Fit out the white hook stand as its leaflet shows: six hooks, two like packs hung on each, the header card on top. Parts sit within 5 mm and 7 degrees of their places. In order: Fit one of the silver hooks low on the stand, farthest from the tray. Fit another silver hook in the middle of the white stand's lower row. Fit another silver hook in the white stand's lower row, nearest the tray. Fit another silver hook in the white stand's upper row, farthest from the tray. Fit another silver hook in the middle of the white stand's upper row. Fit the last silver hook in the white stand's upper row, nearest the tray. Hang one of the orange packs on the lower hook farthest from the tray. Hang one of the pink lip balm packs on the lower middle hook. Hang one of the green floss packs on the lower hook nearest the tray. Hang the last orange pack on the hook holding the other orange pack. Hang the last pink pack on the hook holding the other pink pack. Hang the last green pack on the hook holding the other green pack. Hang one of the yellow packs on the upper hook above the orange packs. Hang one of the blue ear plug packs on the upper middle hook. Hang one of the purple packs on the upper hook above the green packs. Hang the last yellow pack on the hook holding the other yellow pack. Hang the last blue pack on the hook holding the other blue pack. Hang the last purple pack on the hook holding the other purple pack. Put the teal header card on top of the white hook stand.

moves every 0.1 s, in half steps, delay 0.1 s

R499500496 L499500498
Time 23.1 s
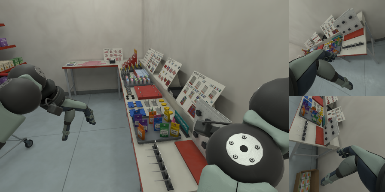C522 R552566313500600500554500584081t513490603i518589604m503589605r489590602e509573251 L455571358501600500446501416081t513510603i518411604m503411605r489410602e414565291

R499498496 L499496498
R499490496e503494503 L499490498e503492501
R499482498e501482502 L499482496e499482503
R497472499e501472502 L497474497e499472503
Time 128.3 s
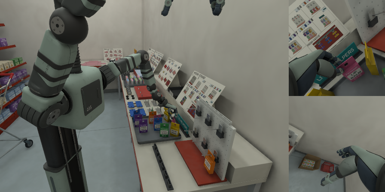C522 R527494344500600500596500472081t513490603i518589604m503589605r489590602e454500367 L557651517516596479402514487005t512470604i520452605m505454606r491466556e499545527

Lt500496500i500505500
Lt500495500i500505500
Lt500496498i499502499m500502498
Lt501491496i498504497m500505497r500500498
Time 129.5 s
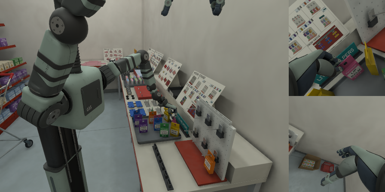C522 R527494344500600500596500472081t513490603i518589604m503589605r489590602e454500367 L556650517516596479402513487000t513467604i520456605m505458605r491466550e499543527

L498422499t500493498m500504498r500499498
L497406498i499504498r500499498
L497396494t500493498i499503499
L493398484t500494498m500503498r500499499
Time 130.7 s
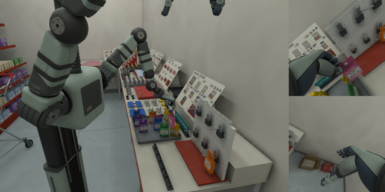C522 R527493344500600500596500472081t513490603i518589604m503589605r489590602e454500367 L544621480516596479403512480000t512468604i520456605m506457605r491464548e496511494

L486512400499496502500
L500524408
L524534422499496502500
L543540437
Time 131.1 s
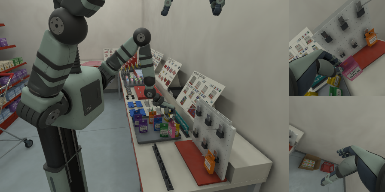C522 R527494343500600500596500472081t513490603i518589604m503589605r489590602e454500367 L545626460515597479403511478000t512468604i520456605m506457605r491464548e501514467

L554542446
L557542450
L555540449500498500500
L551538451
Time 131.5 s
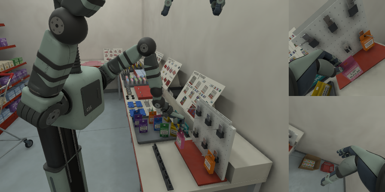C522 R527493344500600500596500472081t513490603i518589604m503589605r489590602e454500368 L557636448515597479403510477000t512468604i520456605m506457605r491464548e507525456

L540530458
L529520470
L513510485
L504502498
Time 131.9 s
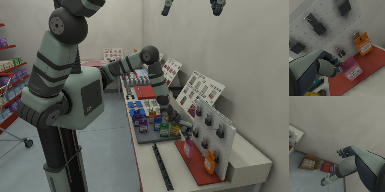C522 R527494344500600500596500472081t513490603i518589604m503589605r489590602e454500368 L564641441515597479403510477000t512468604i520456605m506457605r491464548e509532453

Lt501494498i499502499m499502499r500501501
hold
hold
hold
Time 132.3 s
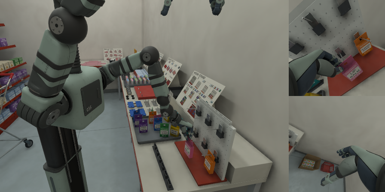C522 R527493344500600500596500472081t513490603i518589604m503589605r489590602e454500368 L564641441515597479403510477000t513467604i520456605m505457605r491465549e509532453

hold
L498498503
L498498503
hold
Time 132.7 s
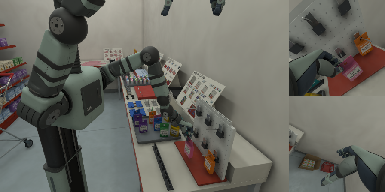C522 R527494344500600500596500472081t513490603i518589604m503589605r489590602e454500368 L565641441515597479403510477000t513467604i520456605m505457605r491465549e509532453

hold
hold
L500500500500504493500
L503502502501508487500
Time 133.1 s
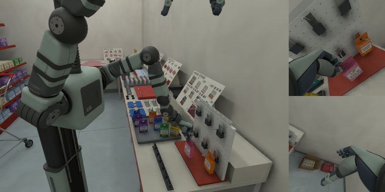C522 R527493344500600500596500472081t513490603i518589604m503589605r489590602e454500368 L565641441517596479403512478000t513467604i520456605m505457605r491465549e509532453

L505504503502512485500
L512506503502512485500
L527506506502508489500
L542504508
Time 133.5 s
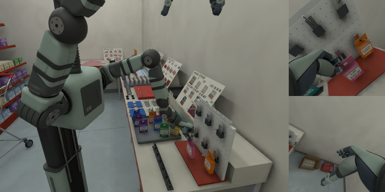C522 R527493344500600500596500472081t513490603i518589604m503589605r489590602e454500368 L569642442525594478404522485000t513467604i520456605m505457605r491465549e511536453

L549504512
L549504512
L537506508
L523506504
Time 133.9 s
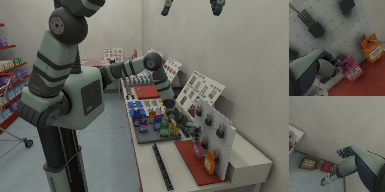C522 R527494344500600500596500472081t513490603i518589604m503589605r489590602e454500368 L579644444525594478404522486000t513467604i520456605m505457605r491465549e514540455

L508504502
Lt500495499
hold
hold
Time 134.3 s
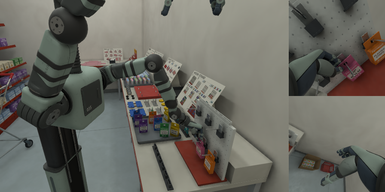C522 R527493344500600500596500472081t513490603i518589604m503589605r489590602e454500368 L580644444525594478404522486000t513468604i520456605m505457605r491465549e514541456

Lt500501499i500499500m500499500
hold
Li500499500m501499500
Lt501502500i500499500m501499500
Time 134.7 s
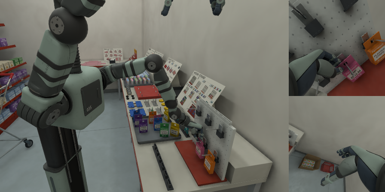C522 R527494344500600500596500472081t513490603i518589604m503589605r489590602e454500368 L580644444525594478404522486001t513469604i520455605m505456606r491465549e514541456

Lt500503500i500499500m500499500
Lt499504500i500499500m500498500
Lt498505501i500499500
Li500499500
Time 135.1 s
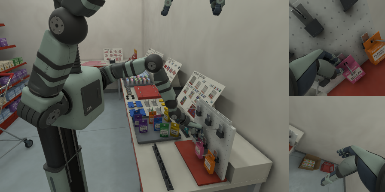C522 R527493344500600500596500472081t513490603i518589604m503589605r489590602e454500368 L580644444525594478404522486007t512473604i520453605m505454605r491465549e514541456

Li500499500m500498500
Lt499502500i500499500
Lt500501500i500499500
Li500499500m500498500
Lt502497500i500496500m500496500r500501506
L498490499
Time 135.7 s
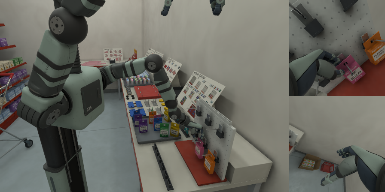C522 R527493344500600500596500472081t513490603i518589604m503589605r489590602e454500368 L580644444525594478404522486012t511475605i520451605m505450605r492466551e514541456

L498482499
L497470501i500498500
L493462500
L471462497
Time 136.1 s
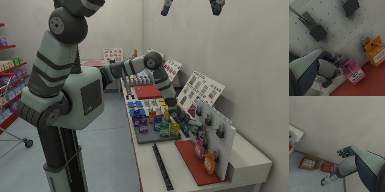C522 R527493344500600500596500472081t513490603i518589604m503589605r489590602e454500368 L580639444525594478404522485012t513473605i520448605m505448605r492466555e512537456

L443468495
L418478499
L401488508
L397496519500492500500
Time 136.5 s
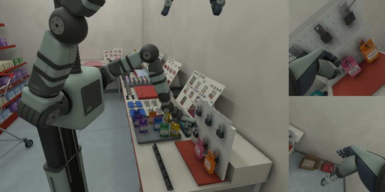C522 R527493344500600500596500472081t513490603i518589604m503589605r489590602e454500368 L564634444525594478404522486012t513473605i520448605m505448606r492466555e508528454

L404498535499480502500
L427502550500464504500
L454504564500452504500
L466506571501446503500
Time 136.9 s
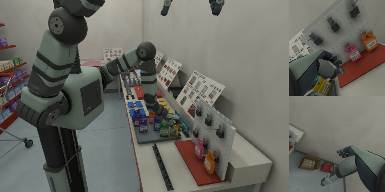C522 R527494344500600500596500472081t513490603i518589604m503589605r489590602e454500367 L548634454527595484409520463012t513473605i520448605m505448606r492466555e505528449

L473504572501444503500
L473504572501444503500
L473504572499444502500
L472504574498444503500
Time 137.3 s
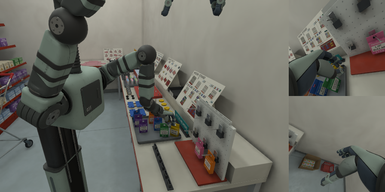C522 R527494344500600500596500472081t513490603i518589604m503589605r489590602e454500367 L543636470530595495431518430012t513473605i520448605m505448606r492466555e506531447

L473504575498444503500
L474506573498444503500
L473506572498446503500
L476506567499450502500
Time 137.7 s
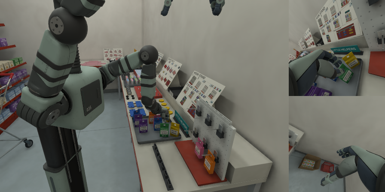C522 R527494344500600500596500472081t513490603i518589604m503589605r489590602e454500367 L537637486527596505465515408012t513473605i520448605m505448606r492466555e509531453

L478510559499454502500
L484520539499464502500
L491528520499476502500
L496518507500488500500
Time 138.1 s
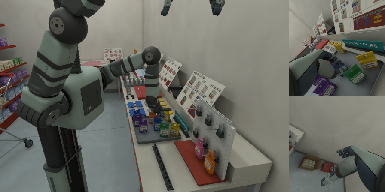C522 R527493344500600500596500472081t513490603i518589604m503589605r489590602e454500367 L534641495524596511491513401012t513473605i520448605m505448606r492466555e512534458

hold
hold
L497498498
L498502499t500502500i500499500m500499500
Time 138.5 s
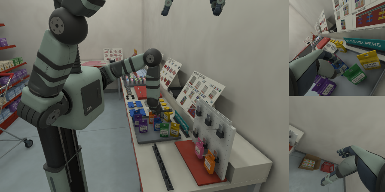C522 R527493344500600500596500472081t513490603i518589604m503589605r489590602e454500368 L534642495524596511493514401012t513473605i520448605m505448606r492466555e513535458

L497520501t500503500i500498500m500497500
L496538500i500498500
L496544500500498500500
L497536501
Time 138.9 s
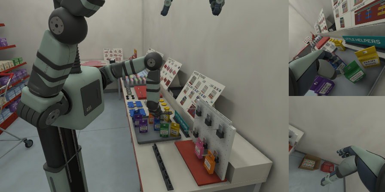C522 R527494344500600500596500472081t513490603i518589604m503589605r489590602e454500367 L534649495524596512493514401017t513476605i520446605m505445606r492466555e515542457

L497520501500500500500
L498506499
hold
hold
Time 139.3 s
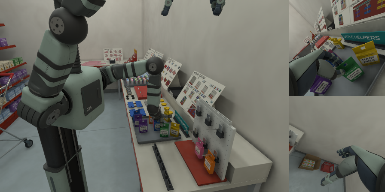C522 R527493344500600500596500472081t513490603i518589604m503589605r489590602e454500368 L534651495524596512493514401018t513476605i520446605m505445606r492466555e516545457

L497498501t500497500i500501500m500502500
Lt500494500i500505500m500506500
hold
Lt500495500i500505500m500506500
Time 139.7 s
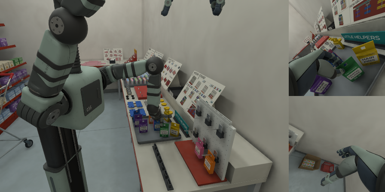C522 R527494344500600500596500472081t513490603i518589604m503589605r489590602e454500368 L534651495524596512493514401009t513471605i520449605m505450606r492466555e516545457

Lt500495500i500505500m500506500
Lt500495500i500505500m500506500
Lt500495500i500506500m500505500
Lt500497499i500501500m500502499
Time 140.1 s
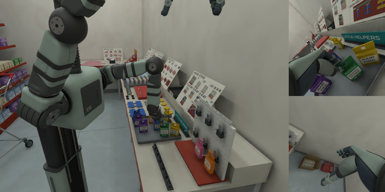C522 R527493344500600500596500472081t513490603i518589604m503589605r489590602e454500368 L534651495524596512493514401000t513467605i520454606m506456606r492466555e516545457

Lt501492496i499503498m499503497r500500499
Lt501487494i498505497m499505496r500500497
Lt501486494i498506497m499506496
hold
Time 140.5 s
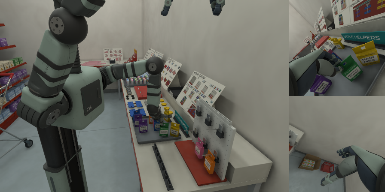C522 R527494344500600500596500472081t513490603i518589604m503589605r489590602e454500368 L534651495524596512493514401000t513465604i519455605m505456605r492466553e516545457

Lr500500498
Lr500500498
Lr500500498
L497496501t501489496i499505498m500505498r500500498
L497476501t501491497i500504498m500504498r500499498
L498450499t501493498m500504499r500499498
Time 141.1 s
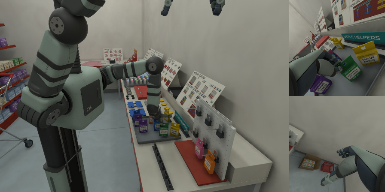C522 R527494344500600500596500472081t513490603i518589604m503589605r489590602e454500368 L534650495524596512493514401000t512466604i519455605m505456605r492466549e515543457

L498424499t501494498i500503499r500499498
L498408499m500503499
L498398499500502500500t500494498r500499499
L500400493500508500500t500495498i499503499r500499500
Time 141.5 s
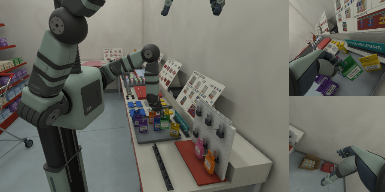C522 R527493344500600500596500472081t513490603i518589604m503589605r489590602e454500368 L534631495524596511492513401000t513466604i520455605m505456606r491465547e508525460

L503432467500526500500
L509470440499544502500i499502499r500500501
L511490428497554501500
L512494426498558499500m500502499
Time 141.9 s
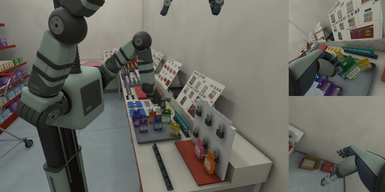C522 R527494344500600500596500472081t513490603i518589604m503589605r489590602e454500367 L536622484525597503465513407000t513466604i520455605m505456605r492464548e499515457

L511496428498558499500t500495499r500500501
L513500429498556499500
L522514441496556500500
L534528457497556501500
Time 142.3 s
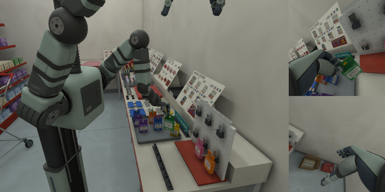C522 R527493344500600500596500472081t513490603i518589604m503589605r489590602e454500368 L539623469525597492430512430000t513466604i520455605m506456605r491464549e498515455

L551544479497554501500
L562556496497552501500
L565560507496548500500
L560554512496544500500
